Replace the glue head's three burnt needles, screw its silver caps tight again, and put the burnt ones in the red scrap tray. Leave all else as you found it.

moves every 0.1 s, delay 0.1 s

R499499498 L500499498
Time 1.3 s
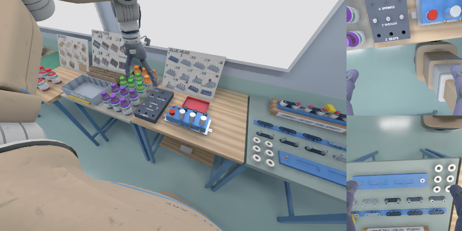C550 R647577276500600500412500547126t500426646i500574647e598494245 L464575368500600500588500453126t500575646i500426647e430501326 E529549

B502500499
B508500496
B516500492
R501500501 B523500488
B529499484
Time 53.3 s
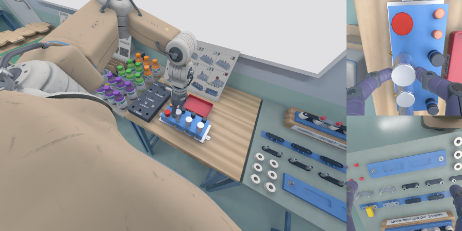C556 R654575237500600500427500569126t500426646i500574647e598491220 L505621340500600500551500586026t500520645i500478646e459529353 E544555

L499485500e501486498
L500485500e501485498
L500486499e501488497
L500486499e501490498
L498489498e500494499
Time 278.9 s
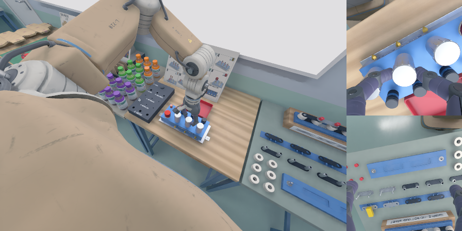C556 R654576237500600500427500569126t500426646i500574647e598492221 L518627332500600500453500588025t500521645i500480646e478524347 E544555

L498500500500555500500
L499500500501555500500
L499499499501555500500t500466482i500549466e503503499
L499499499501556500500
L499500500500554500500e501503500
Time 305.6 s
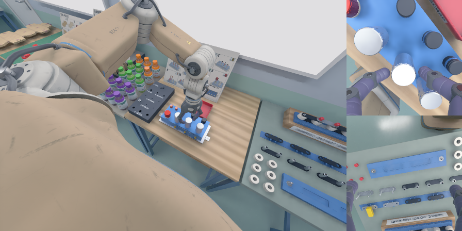C556 R654577237500600500427500569126t500426646i500574647e598492221 L519628332500600500593500536040t500528646i500472647e476531349 E544555

L499499499500499500500
hold
Lt500495500i500506500
hold
Lt500494500i500506500
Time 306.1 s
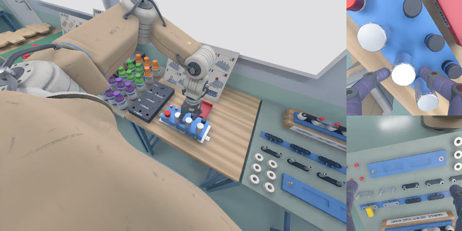C556 R654577237500600500427500569126t500426646i500574647e598492221 L519628332500600500591500542034t500526646i500475647e476531349 E544555

Lt500495500i500501500
Lt500499499i500502499
Lt500486495i500523492
Lt500473487i500541478
Lt500464479i500551465
Li500550466
Lt500465480
hold
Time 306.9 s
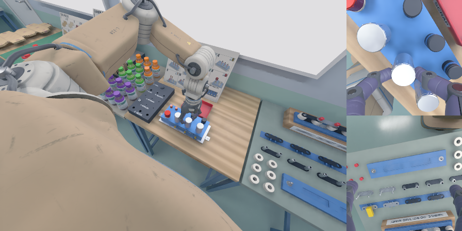C556 R654577237500600500427500569126t500426646i500574647e598492221 L519628332500600500591500542025t500520645i500478646e476531349 E544555

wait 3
L498497499
hold
hold
L499497499500507500500
L499497499500515500500
L499497499500520500500
L499497499500523499500
L499497499500526499500
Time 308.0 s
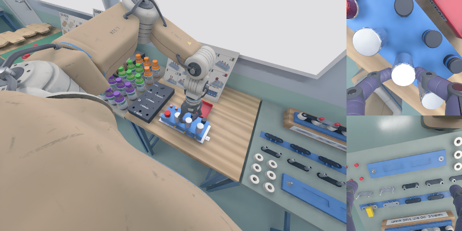C556 R654577237500600500427500569126t500426646i500574647e598492221 L519628332500600500597500526025t500520645i500478646e476531349 E544555

L499497499500528499500
L499497499501531500500
L499497499501533500500
L499497499500535500500e505492497
L499498499500536500500
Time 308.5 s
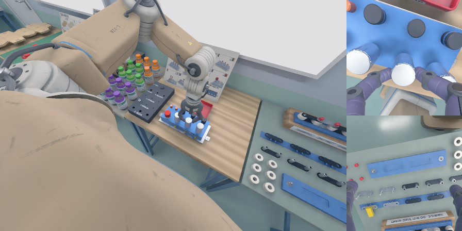C556 R654577237500600500427500569126t500426646i500574647e598492221 L519628332500600501597500475025t500520645i500478646e477529348 E544555

L499498499500537499500
L499497499500537499500
L499497500499537500500
L499498500500536500500
L498497500500535500500
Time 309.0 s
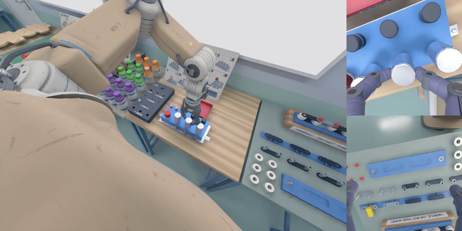C556 R654577237500600500427500569126t500426646i500574647e598492221 L519629332500600500562500422025t500520645i500478646e478526348 E544555

L498497500500534500500
L499498500500532500500
L499498500500531499500
L499497500500529499500e503493497
L498498500500526500500
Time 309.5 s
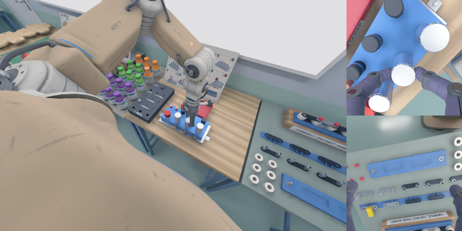C556 R654577237500600500427500569126t500426646i500574647e598492221 L519629332500600500510500400025t500520645i500478646e479524347 E544555

L496498500500523501500
L495497500500519501500
L494497500500512501500
hold
hold
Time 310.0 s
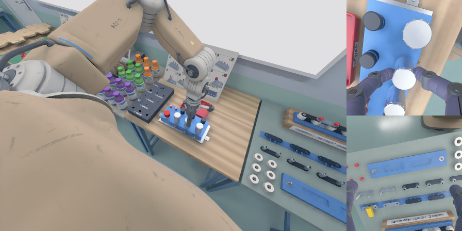C556 R654577237500600500427500569126t500426646i500574647e597492221 L519629331501600500475501403024t500520645i500480646e480522346 E544555

hold
Lt500481492i500528487
Lt500501500i500501500
Lt500502500i500498500
Lt500503500i500497500
Lt500508500i500492500
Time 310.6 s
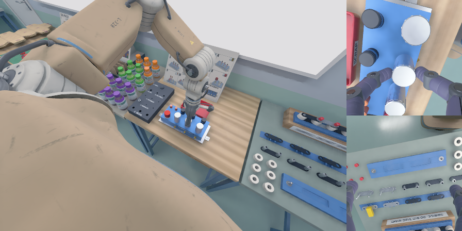C556 R654577237500600500427500569126t500426646i500574647e597492221 L519628332500600500474501403030t500523646i500476647e480522346 E544555

Lt500509500i500492499
Lt500506501i500494500
Lt500502500i500498500
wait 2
L499497499
L499495499
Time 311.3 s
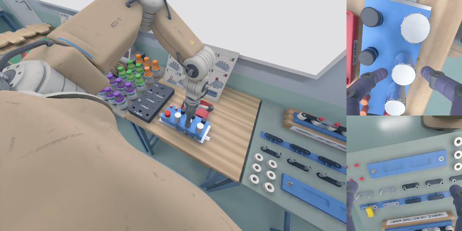C556 R654577237500600500427500569126t500426646i500574647e598492221 L519628332500600500474500404046t500532646i500469646e480522346 E544555

L498491500
L498487500
L498487499
hold
hold
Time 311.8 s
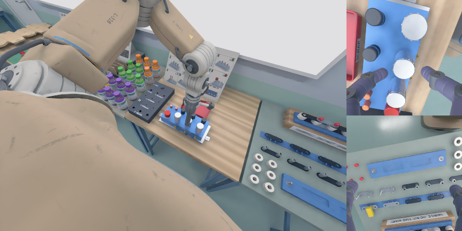C556 R654577237500600500427500569126t500426646i500574647e598492221 L518624332500600500474500404046t500532646i500469646e479519346 E544555

L499499500
hold
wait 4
L500495499500501500500
L501491498
L505489496500501500500
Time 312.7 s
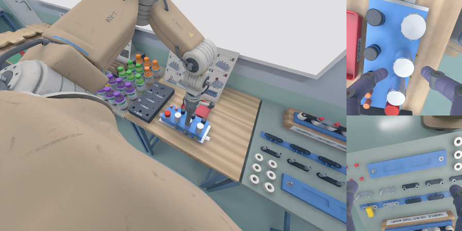C556 R654577237500600500427500569126t500426646i500574647e598492221 L519622331500600500473500404046t500532646i500469646e479517345 E544555

L509491494500502500500
L513494492
L515497490500502500500
L517499488500502500500
L517500488500502499500
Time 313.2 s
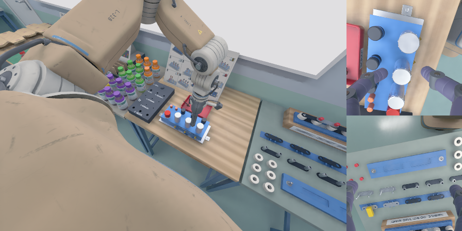C556 R654577237500600500427500569126t500426646i500574647e598492221 L525620328499600500470500405046t500532646i500469646e483516343 E544555

L515503489500502499500
L513508491500502500500
L507512494500502500500
L502514497500502499500
L499513499500502499500
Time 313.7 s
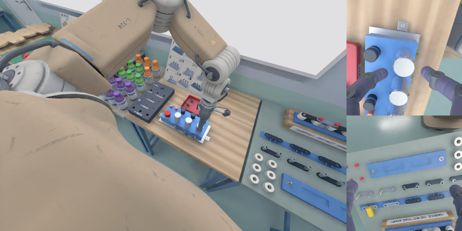C556 R654577237500600500427500569126t500426646i500574647e598492221 L532624324499600500467500406046t500532646i500469646e491520339 E544555

L498512500
L498507500
hold
hold
hold
Lt500496500i500505500
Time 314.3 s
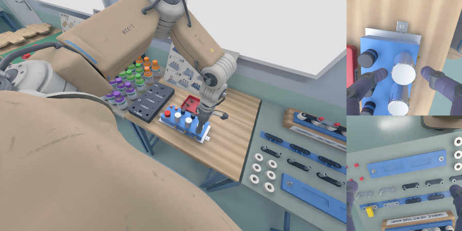C556 R654577237500600500427500569126t500426646i500574647e598492221 L532629324500600500465500406046t500532646i500469646e492523340 E544555

hold
Lt500496500i500505500
Lt500496500i500505500
Lt500496500i500505500
Lt500496500i500505500
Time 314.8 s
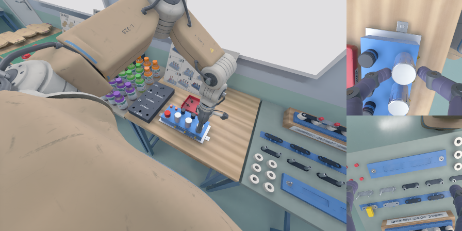C556 R654577237500600500427500569126t500426646i500574647e598492221 L532628324500600500465500406034t500526646i500475646e492523340 E544555

Lt500496500i500499500
Lt500499500i500499500
Lt500488496i500521493
Lt500474488i500540480
Lt500465480i500550466
Li500549468
Lt500465481i500549467
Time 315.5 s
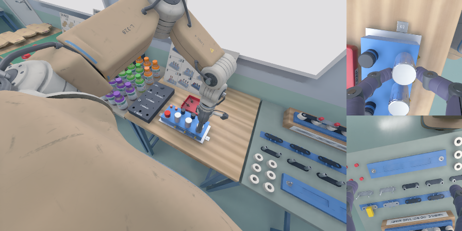C556 R654577237500600500427500569126t500426646i500574647e598492221 L532629324500600500465500406026t500521645i500479646e492523339 E544555

L499498499500495500500
L499498499500486500500
L499498499500477500500
L499498499499473500500
L499498499499469500500
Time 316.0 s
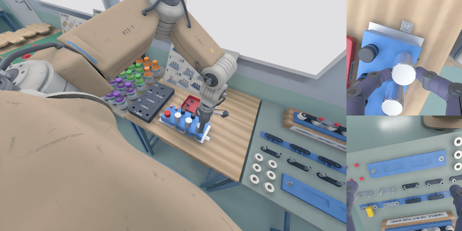C556 R654577237500600500427500569126t500426646i500574647e598492221 L532629324500600501486500401026t500521645i500479646e492524340 E544555

L499498499500466500500
L499498499500465500500
L499498499500463500500
L499498500500460499500e499505501
L500498500500458499500
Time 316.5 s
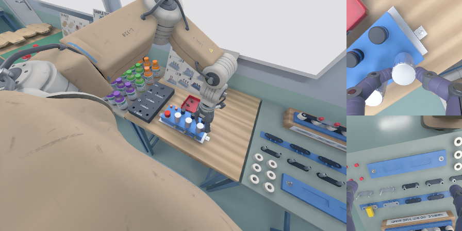C556 R654577237500600500427500569126t500426646i500574647e598492221 L532629324500600500546500411025t500521645i500479646e491528341 E544555

L500497500500456500500
L499497500500454500500
L499498500500453500500
L499497500500451499500
L499497500500449499500
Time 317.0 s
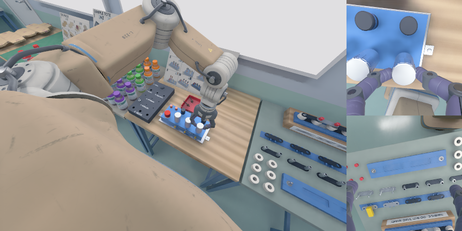C556 R654577237500600500427500569126t500426646i500574647e598492221 L532628324500600500596500471025t500521645i500479646e490531342 E544555

L499497501500448500500
L499497501500447500500e499506501
L498498501500445500500e500499500
Re502502500 L498498500500445499500e500499500
L498497500500446500500e500500500
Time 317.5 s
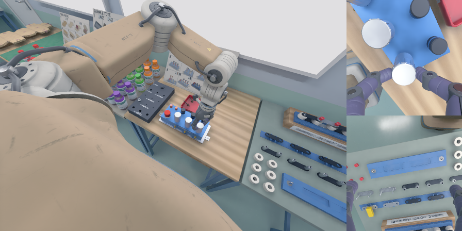C556 R654576237500600500427500569126t500426646i500574647e598492221 L532628324500600500580500560025t500521645i500479646e488534344 E544555

Re503503499 L498497500500446500500e502499499
L498498500500446500500e500501499
Re504504502 L498498500501446500500e501499499
L498498500500447500500e501499500
Re503506501 L497498500500448500500e500501500
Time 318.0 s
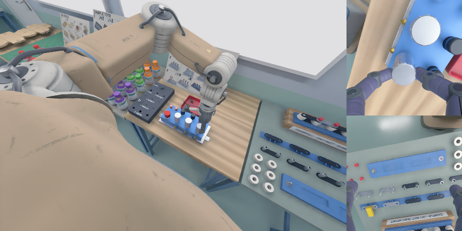C556 R654577237500600500427500569126t500426646i500574647e598492221 L532629324500600500499500600025t500521645i500479646e488535343 E544555

Re503504500 L497498499500448500500e501499500
Re502504500 L497498499500450500500e501500499
Re503503499 L497498499500451500500e501502500
Re504503499 L497498499500452500500e502499499
L497498499500454500500e501499499
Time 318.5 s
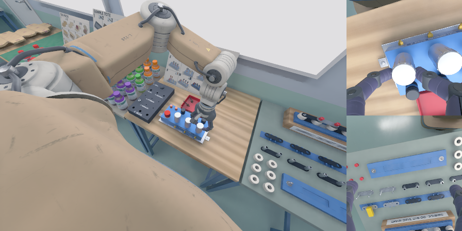C556 R654577237500600500427500569126t500426646i500574647e598493222 L531628324500600500422500562025t500521645i500479646e488534344 E544555

Re504502501 L498498499500456500500e502501499
L498498498500459500500e502498498
L498498498500462500500e502499498
Re502502496 L498498498500464500500e501502499
L498497498500465501500
